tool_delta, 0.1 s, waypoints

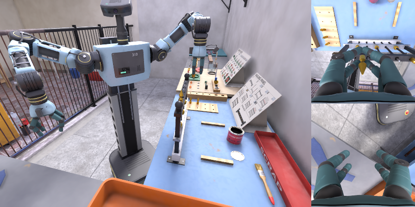R -469 396 531, 0 100 0, 93 0 37, 59, tips 19 -38 131, 19 37 131, -19 37 131, -19 -37 131. L 217 235 792, 1 100 2, -26 3 -97, 0, tips 18 4 130, 19 -8 131, -19 -13 131, -19 11 131. Base. Camera 618, -1 47 88, 100 3 0

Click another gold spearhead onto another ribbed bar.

R501501500499500500501t500500500i500500500m500500500r500500500 L476625507497499500500t500496498i500506497m500506497r500494497 B500500500
